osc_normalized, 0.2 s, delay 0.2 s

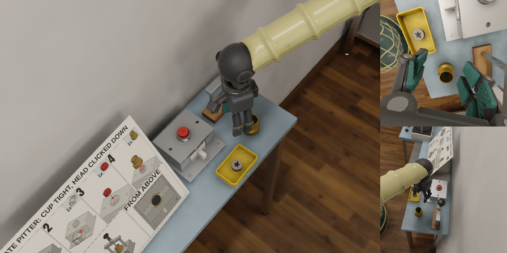R 649 128 131, 0 0 -100, 98 -22 0, 64. Camera 160 470 1118, 47 -20 -86, -52 -85 -9

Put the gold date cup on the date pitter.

[0.017, -0.074, -0.085, -0.015, 0.001, 0.184, -0.15]
